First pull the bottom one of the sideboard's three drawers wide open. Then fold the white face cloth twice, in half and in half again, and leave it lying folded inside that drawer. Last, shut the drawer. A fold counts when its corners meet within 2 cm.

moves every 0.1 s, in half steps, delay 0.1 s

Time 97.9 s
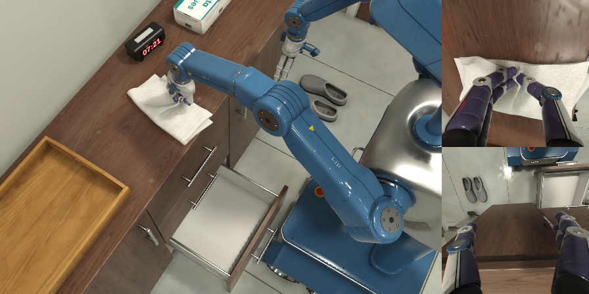C564 R551787465500600500446501416126t500425646i512574647m488574647e600668431 L462781430485598514570520432000t500510647i512495647m488494648e532699368

hold
hold
L507500495499500498500t500487494i500508496m500509496
L507500495496500495500t500497497i500499498m500500498
L508502493493500494500t500507499i500490499m500490499
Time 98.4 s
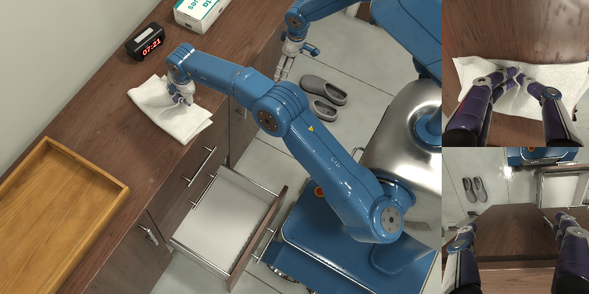C564 R551787465500600500446501416126t500425646i512574647m488574647e600668431 L462781430486598513570519432000t500510646i512495647m488494648e532699368

L509502490493500494500t500511499i500487499m500487499
L511502489493502494500t500511500i500486500m500487500
L515500488493502494500t500506500i500492500m500493500
L515502488496500495500i500497500m500498500
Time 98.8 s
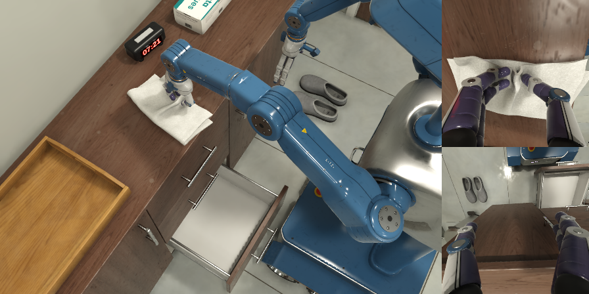C564 R550787465500600500446501416126t500425646i512574647m488574647e600668431 L461781430491599508571512430022t500520645i512481646m488481647e529707369

L514502486
hold
hold
hold
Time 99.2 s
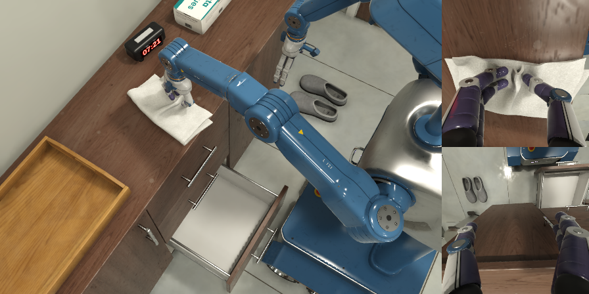C564 R550787465500600500446501416126t500425646i512574647m488574647e600668431 L461781430492599507571511431023t500520645i512480646m488481646e528709369

L517480487t500507500i500494500m500493500
L518460485
L523454483504496499500
L532458482506492500500
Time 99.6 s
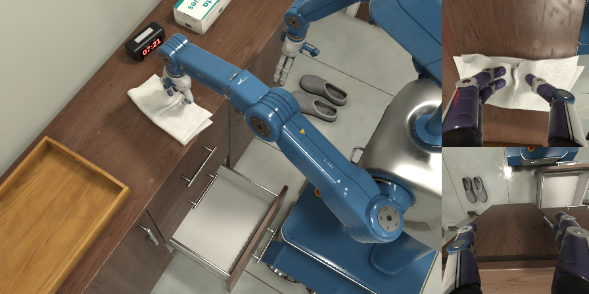C564 R550788465500600500446501416126t500425646i512574647m488574647e600668431 L461775429492599508571511431033t500526645i512476646m488475647e529707369

L542476480510488498500
L551496476511484496500
L553502476513482495500
L551500476514482497500
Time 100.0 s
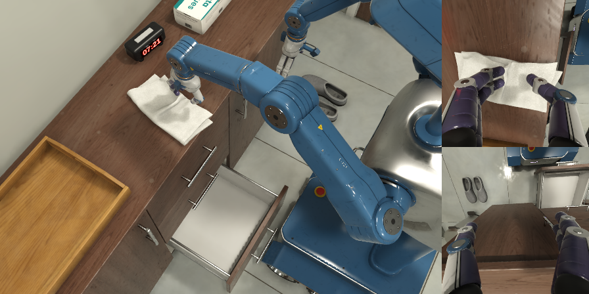C564 R551787465500600500446501416126t500425646i512574647m488574647e600668431 L469771426492599515579515440036t500527645i512474646m488474647e536691366

L549500477514480497500
L547502478511482496500
L538512481509486496500
L525520488506492498500
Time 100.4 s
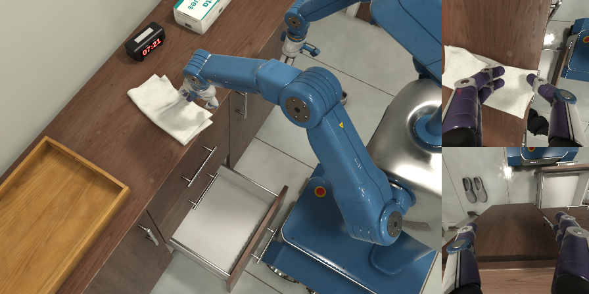C564 R551787465500600500446501416126t500425646i512574647m488574647e600668431 L478772422491597523586519453036t500527645i512474646m488474647e545680362

L517516494504496499500
hold
hold
hold
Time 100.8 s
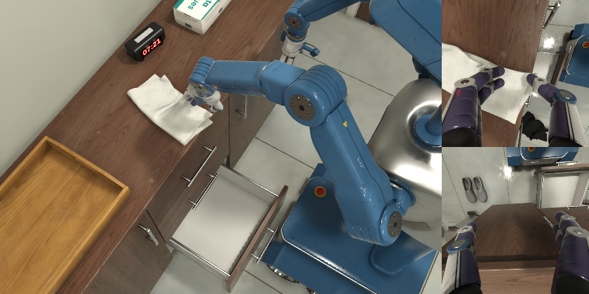C564 R550787465500600500446501416126t500425646i512574647m488574647e600668431 L480775421491596525588519457036t500527645i512474646m488474647e547678362

L506510500497500499500
L507522502497500497500
L506526500
L504520499
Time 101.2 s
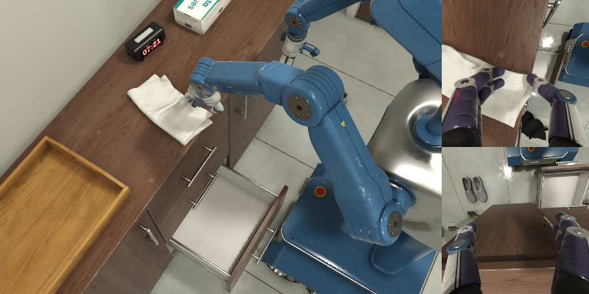C564 R551787465500600500446501416126t500425646i512574647m488574647e600668431 L481778421492597523588518456036t500527645i512474646m488474647e546680363

L504508499
hold
hold
L506502500
L506506500
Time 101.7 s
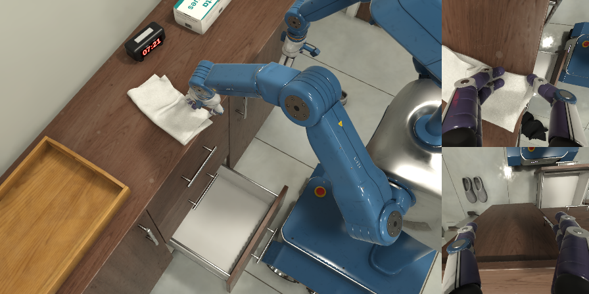C564 R551787465500600500446501416126t500425646i512574647m488574647e600668431 L480780421492597523588518456036t500527645i512474646m488474647e545681364

L506508498
L506508498
L506508498
L505498496
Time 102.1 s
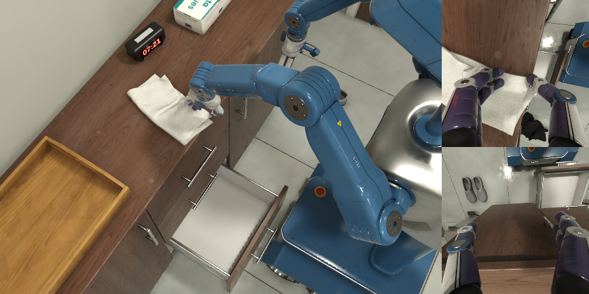C564 R550787465500600500446501416126t500425646i512574647m488574647e600668431 L481782421492597523588518457036t500527645i512474646m488474647e545682364

L504496499t500501501
hold
hold
R504498499
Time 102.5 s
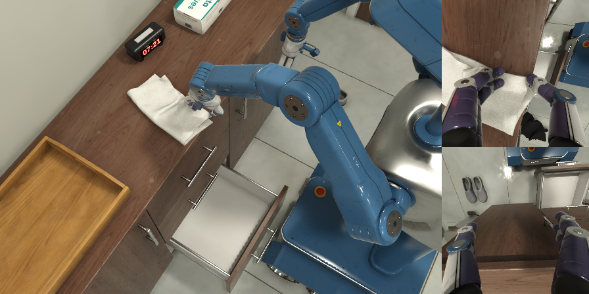C564 R550787465500600500446501416126t500425646i512574647m488574647e600668431 L481782421492597523588517456036t500527645i512474646m488474647e545682364

hold
Lt500498500i500501500m500502500
L504500500500502500500t500495500i500504500m500505500
L503500501t500495500
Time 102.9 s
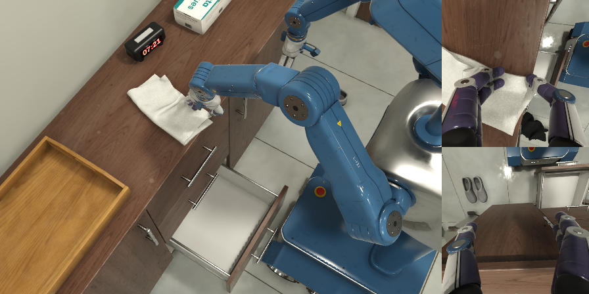C564 R551787465500600500446501416126t500425646i512574647m488574647e600668432 L481782421492597523588517456034t500526645i512475646m488475646e545682364

L501500502500504500500t500495500i500504500m500505500
L501500502501506502500t500495500i500504500m500505500
L500500500501506502500t500495500i500504500m500505500
L500500500500506500500t500495500i500504500m500505500
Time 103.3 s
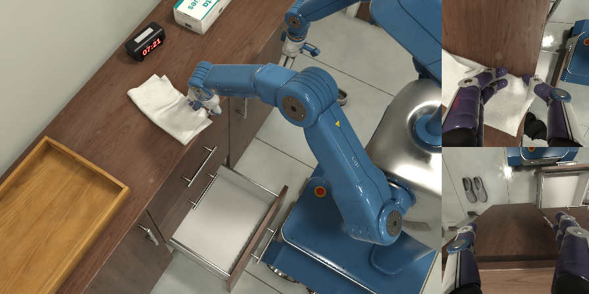C564 R551787465500600500446501416126t500425646i512574647m488574647e600668432 L480782422492597523587518453022t500519645i512480646m488480647e544682364

L498502501500506500500t500495500i500504500m500505500
L498500501501508502500t500495500i500504500m500505500
L500500500499510503500t500496500i500504500m500505500
L500500500498510501500t500496500i500504500m500505500
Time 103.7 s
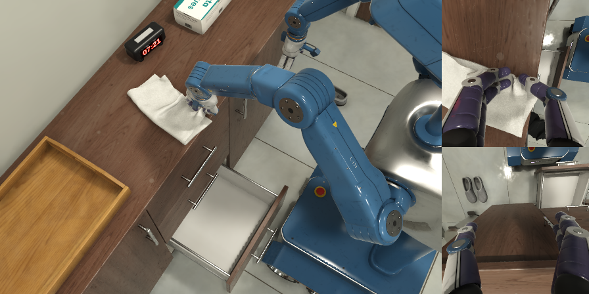C564 R551787465500600500446501416126t500425646i512574647m488574647e600668432 L478782422493597523584518448010t500512645i512485646m488486647e542684364

L498500501500510500500t500496500i500504500m500505500
L498500501499508498500t500496500i500504500m500505500
L501500502499506496500t500495500i500504500m500505500
L501502502498504494500t500495500i500504500m500505500
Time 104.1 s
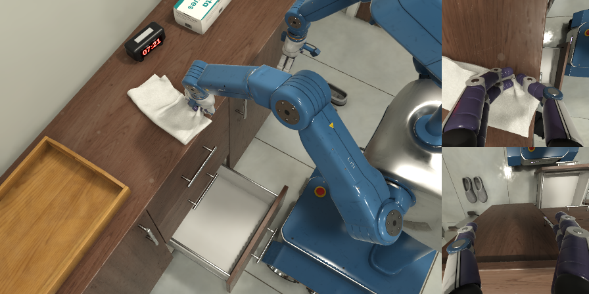C564 R551787465500600500446501416126t500425646i512574647m488574647e600668432 L477782423495597523581517443002t500509646i512489646m488491647e541685364

L500502500497502493500t500494500i500504501m500506500
L500502500498502494500t500499499i500504500m500501499
Li500505500m500501499
Li500506500
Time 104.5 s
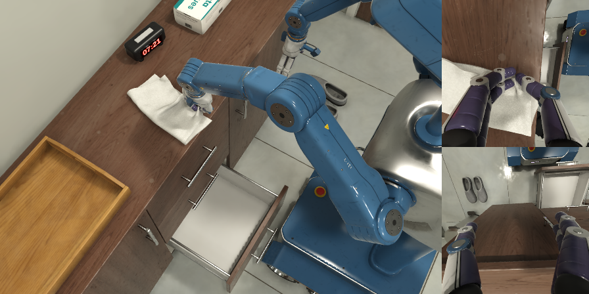C564 R551787465500600500446501416126t500425646i512574647m488574647e600668432 L477782423499598521580513442000t500509647i512493647m488492647e538687364

Li500505500
Lt500497499i500501500
Lt500491496i500504497m500506498
Lt500485493i500508495m500511496
Lt500483491i500510494m500513494
L503494497
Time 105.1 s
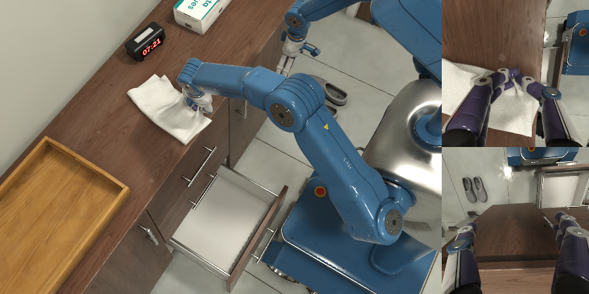C564 R551787465500600500446501416126t500425646i512574647m488574647e600668432 L477782423499598521580513442000t500507645i512500645m488492646e538687364

L502484495
L501476491
L499472487
R503498497 L499474481
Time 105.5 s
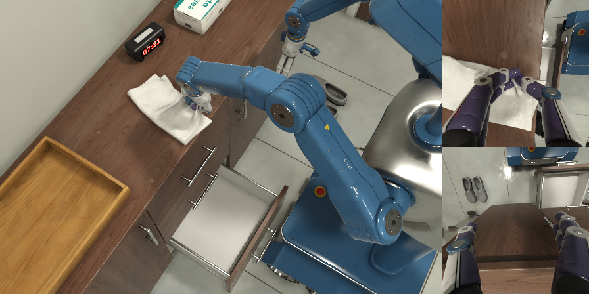C564 R551788465500600500446501416126t500425646i512574647m488574647e600668432 L476779422499598521580513442000t500507645i512500645m488492646e538686363

L498478477
L497478475
L497478475
L497484482
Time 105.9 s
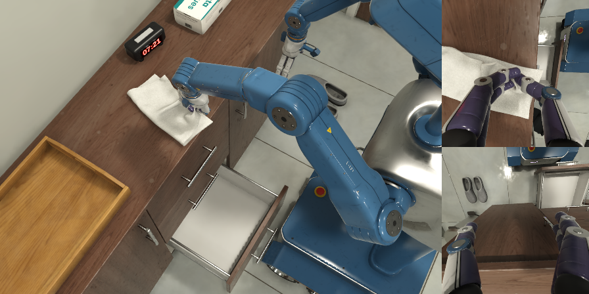C564 R551788465500600500446501416126t500425646i512574647m488574647e600668432 L475775417499598521580513442000t500507645i512500645m488492646e538683360

L503494490499500498500
hold
L504498499
L504498499
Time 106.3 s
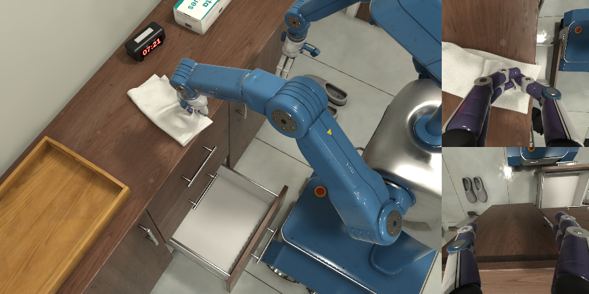C564 R551788465500600500446501416126t500425646i512574647m488574647e600668432 L474774416500598521580512442000t500507645i512500645m488492646e538682358

L508502503
L512510508
L515514511
L518514513
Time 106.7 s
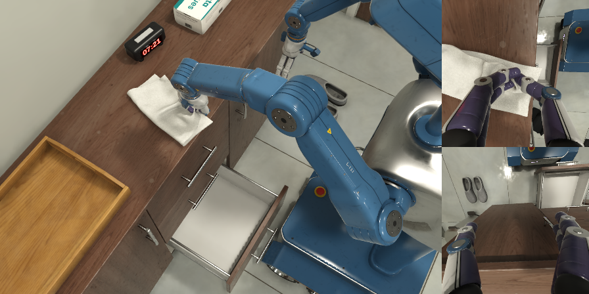C564 R551788465500600500446501416126t500425646i512574647m488574647e600668432 L475776418500598521580512442000t500507645i512500645m488492646e538683360

L518514513
L515514511
L512510508
hold
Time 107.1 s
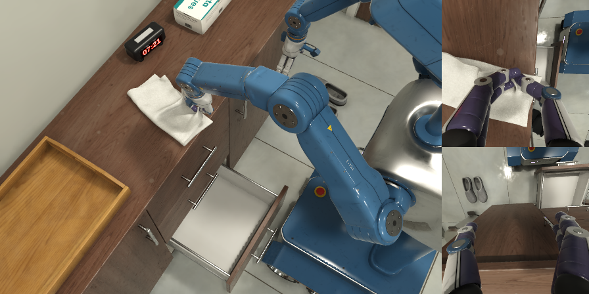C564 R551788465500600500446501416126t500425646i512574647m488574647e600668431 L477778420500598521580512442000t500507645i512500645m488492646e539684362

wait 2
Lt500486493i500506497m500512495
Lt500497497i500496500m500502498
Lt500513500i500486501m500488500
Lt500520501i500473502m500481501
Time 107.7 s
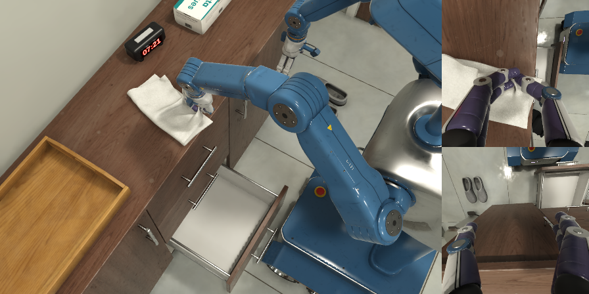C564 R551788465500600500446501416126t500425646i512574647m488574647e600668431 L477779420500598521580512442000t500507644i512498645m488491646e539684362

Lt500523501i500478502m500480501
Lt500513500i500484501m500488500
Lt500505500
Lm500499500
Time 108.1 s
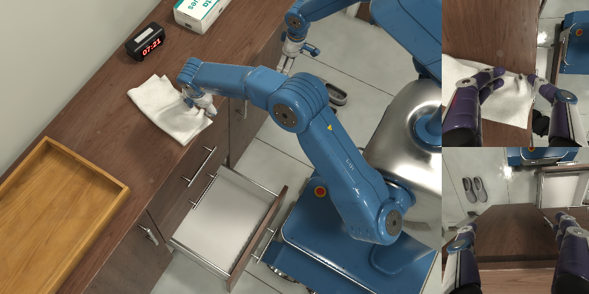C564 R551788465500600500446501416126t500425646i512574647m488574647e600668432 L477779420500598521580512442039t500529645i512474647m488472647e539684362

hold
L506496498
hold
L506494498
hold
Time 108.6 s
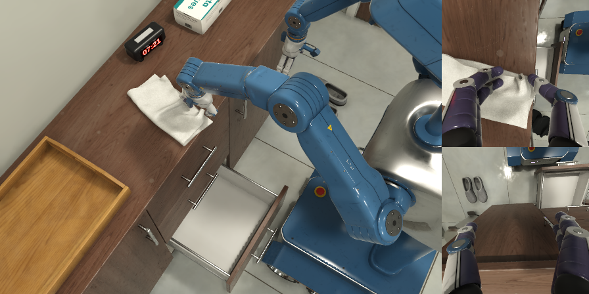C564 R551788465500600500446501416126t500425646i512574647m488574647e600668432 L478779420500598521580512442040t500529645i512472647m488472647e539684362

L504494499
L504490499
L506474498
L506460498
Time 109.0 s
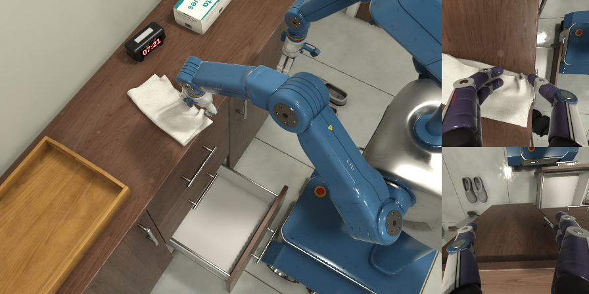C564 R551788465500600500446501416126t500425646i512574647m488574647e600668432 L478778420500598521580512442040t500529645i512472647m488472647e540684362

L506450498
L504454499
L504472499
hold
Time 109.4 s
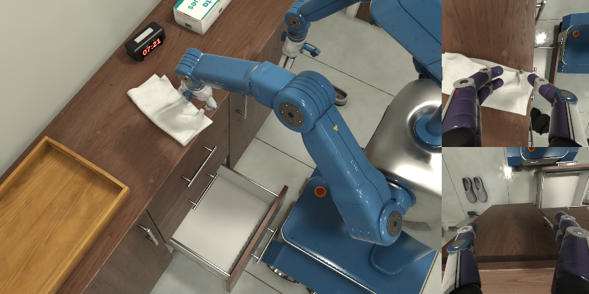C564 R551788465500600500446501416126t500425646i512574647m488574647e600668432 L478768420500598521580513442040t500529645i512472647m488472647e542680360

hold
hold
hold
L505506496498504505500
L504514494495508508500
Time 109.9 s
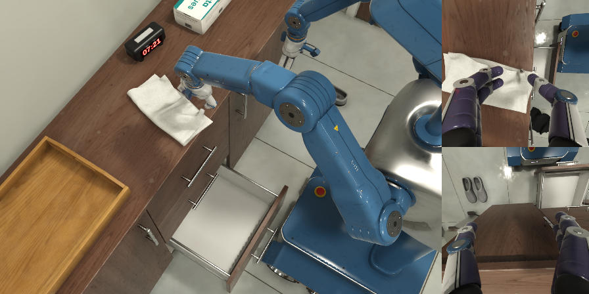C564 R551788465500600500446501416126t500425646i512574647m488574647e600668432 L478767420500598521580512442040t500529645i512472647m488472647e542680360

L506516493493510511500
L506516493492510512500
L504518494491510510500
L504520494493508509500
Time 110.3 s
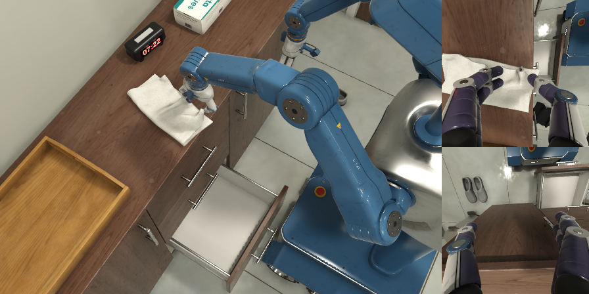C564 R551788465500600500446501416126t500425646i512574647m488574647e600668431 L477771419494599516575515436040t500529645i512472647m488472647e544680362

L503522497494506507500
L502524499496506506500
L499522503
L498514505
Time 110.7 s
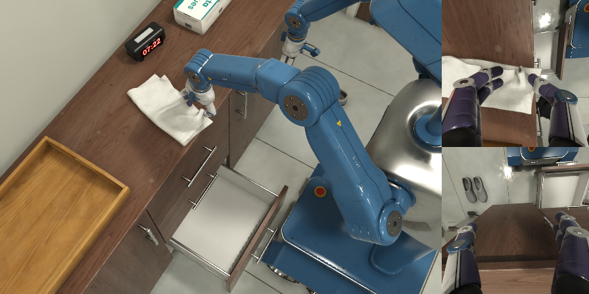C564 R551788465500600500446501416126t500425646i512574647m488574647e600668431 L477777419489599511571516431040t500529645i512472647m488472647e544683365

L495506508
L493498509
L493492509
L495490508
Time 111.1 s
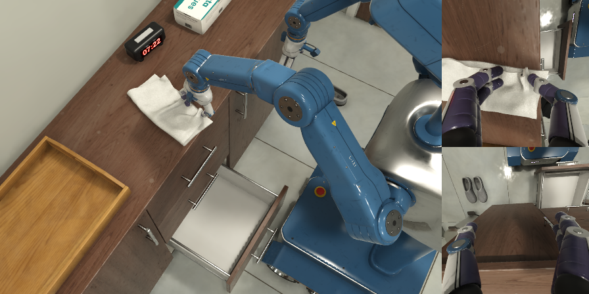C564 R551788465500600500446501416126t500425646i512574647m488574647e600668431 L475779421489599511571516431040t500529645i512472647m488472647e542685366

L495488508
L497488508
L500492504
L504490500
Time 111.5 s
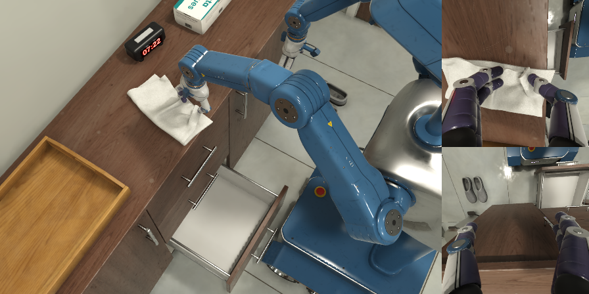C564 R551788465500600500446501416126t500425646i512574647m488574647e600668432 L472777423489599511571516431040t500529645i512472647m488472647e541687366

L507460495
L509432495
L510440492
L510468492
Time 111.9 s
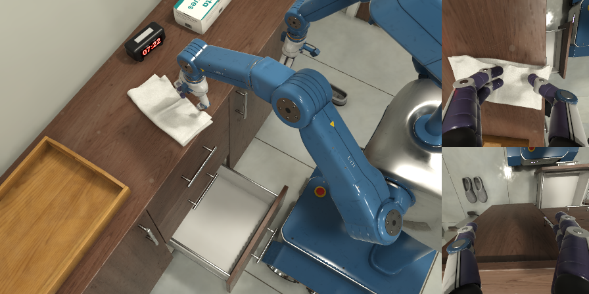C564 R551788465500600500446501416126t500425646i512574647m488574647e600668432 L472769423489599511571516431040t500529645i512472647m488472647e542684365

L509490495
hold
L506498500
hold
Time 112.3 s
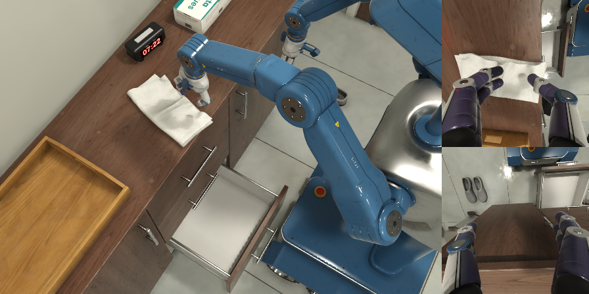C564 R551788465500600500446501416126t500425646i512574647m488574647e600668432 L473765422489599511571516431040t500529645i512472647m488472647e543682364

L504500494t500501500i500499500m500499500
L501512474499500498500
L499524453
L498528443
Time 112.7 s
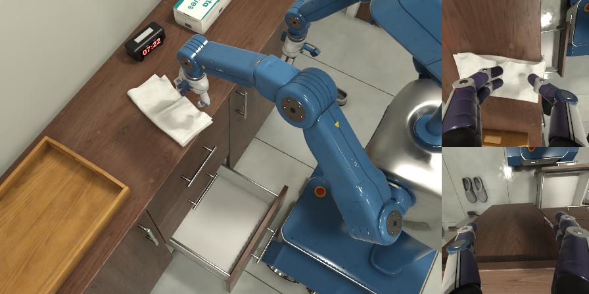C564 R551788465500600500446501416126t500425646i512574647m488574647e600668432 L473766420490599511571515431041t500530645i512471647m488471647e543682363

L499528441499500498500
L501526446
L500524455
L502512471498500501500
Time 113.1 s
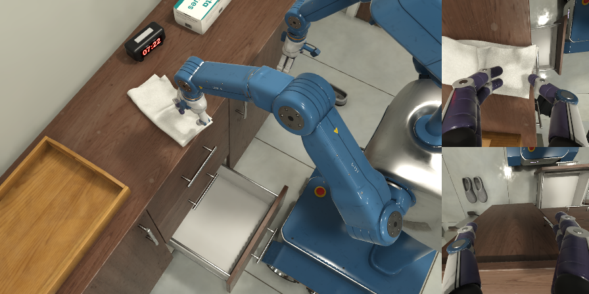C564 R551788465500600500446501416126t500425646i512574647m488574647e600668432 L472773408491599511571514431042t500530645i512471647m488471647e541679357

L505502490
L504498499
hold
L504500499
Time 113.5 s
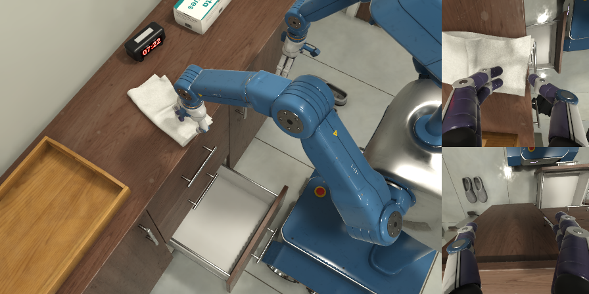C564 R551788465500600500446501416126t500425646i512574647m488574647e600668432 L472775405490599510571514431042t500530645i512471647m488471647e540678356

L504510499
L502522499
L502524499
L504518499
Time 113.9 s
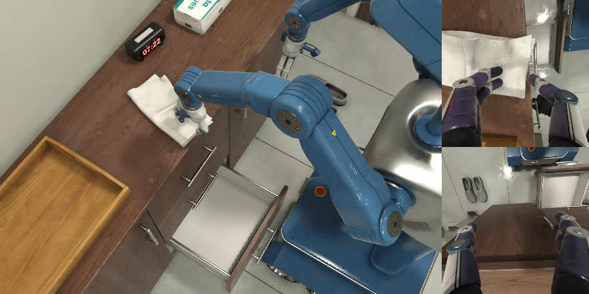C564 R551788465500600500446501416126t500425646i512574647m488574647e600668432 L471778405491599510571514431042t500530645i512471647m488471647e539679357

L504510499
L504502499
hold
hold
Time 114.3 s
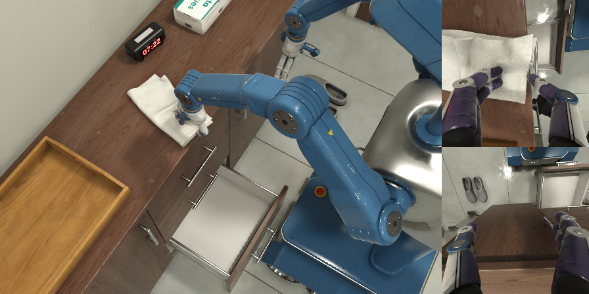C564 R551788465500600500446501416126t500425646i512574647m488574647e600668432 L471780405491599510571514431042t500530645i512471647m488471647e538681357

L504500499
L504504499
L506508498
L506510498
L504510499
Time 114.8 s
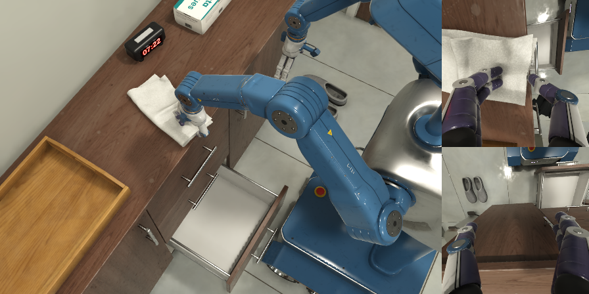C564 R551788465500600500446501416126t500425646i512574647m488574647e600668432 L471782405490599510571514431042t500530645i512471647m488471647e538681357

L504508499
L504510499
L504512499
L503496497
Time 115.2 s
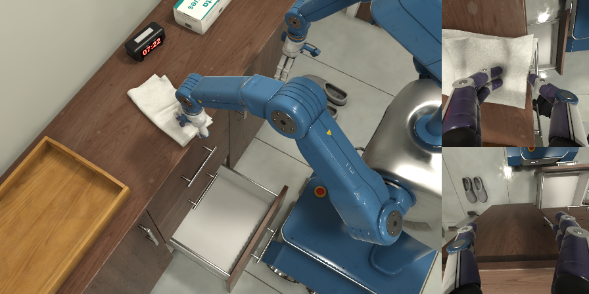C564 R551787465500600500446501416126t500425646i512574647m488574647e600668432 L471784405490599510571514431042t500530645i512471646m488471647e537682358

R502500499
hold
hold
hold
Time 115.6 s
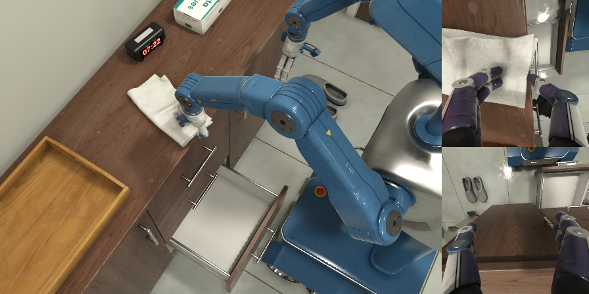C564 R551788465500600500446501416126t500425646i512574647m488574647e600668432 L471783405490599510571514431042t500530645i512471647m488471647e537682357

R501498497
L504500500501500502500t500495500i500505500m500505500
L504500500
L503502501t500495500i500505500m500505500
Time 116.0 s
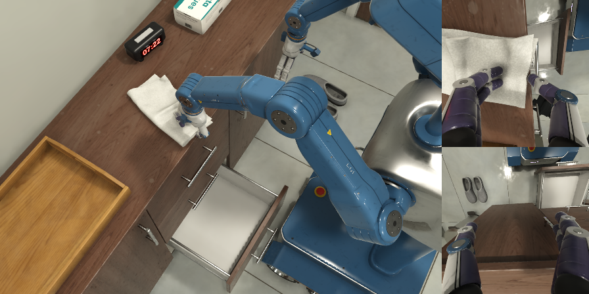C564 R551788465500600500446501416126t500425646i512574647m488574647e600668432 L471783405490599510571515431039t500529646i512473647m488472647e538681358

L499502503t500495500i500505500m500505500
L499502503t500499500i500505500m500505500
L497502503503500501500t500499500i500505500m500505500
L496502506i500505500m500506500
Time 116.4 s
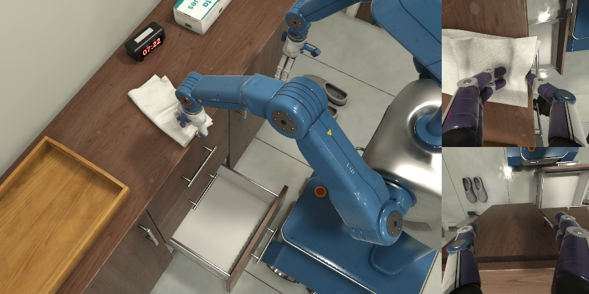C564 R551788465500600500446501416126t500425646i512574647m488574647e600668432 L471783406490599510571514431034t500528646i512477647m488477647e537682358

L496504506t500498500i500505500m500506500
L496504506t500498500i500505500m500506500
L496502506t500498499i500506499m500506499
L496502506503500503500i500506500m500506500
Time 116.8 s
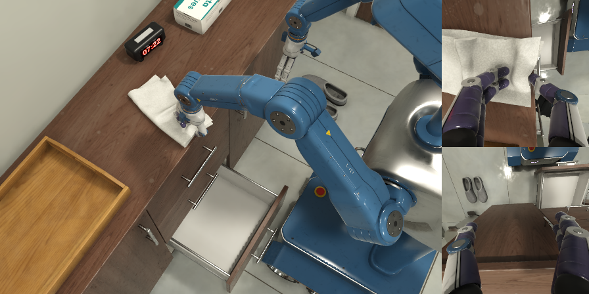C564 R551787465500600501446501416126t500425646i512574647m488574647e600668432 L470783406490599511571515432033t500533647i512483647m488483647e537682358

L496502506t500497499i500505500m500506500
L496502506t500499499i500505500m500506500
L496502506i500506500m500506500
L496500506500502500500t500499500i500506500m500507500
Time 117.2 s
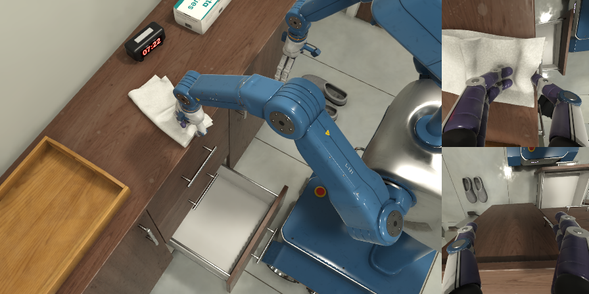C564 R551788465500600501446501416126t500425646i512574647m488574647e600668432 L469783407489599511571516432032t500537646i512488647m488489647e537683358

L496500506497502499500t500499500i500506500m500507500
L498502505497500497500t500500499i500506499m500507499
L497502503497500497500t500500499i500506499m500507499
Lt500500499i500505500
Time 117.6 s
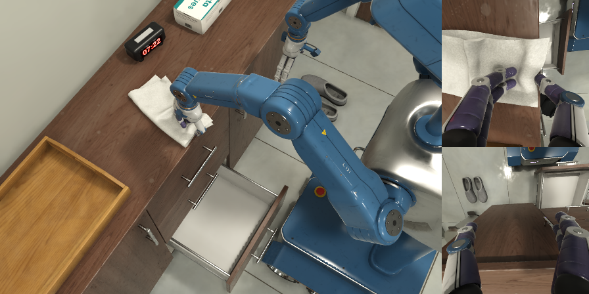C564 R551788465500600500446501416126t500425646i512574647m488574647e600668432 L468783408491599509571513431030t500542646i512495647m488496647e535685359

L502502499t500497500i500501500m500502499
Lt500489499i500505497m500506496
Lt500482498i500509495m500510495
Lt500480497i500509495m500511495
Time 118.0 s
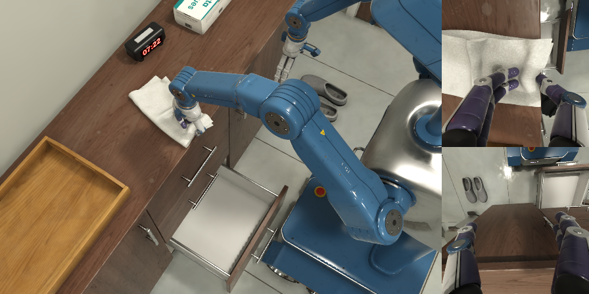C564 R551788465500600500446501416126t500425646i512574647m488574647e600668432 L468783409491599508571512431026t500543645i512499645m488501645e535686359

Lt500481497
Lt500482497i500504498m500505498
Lt500482497i500503499
hold
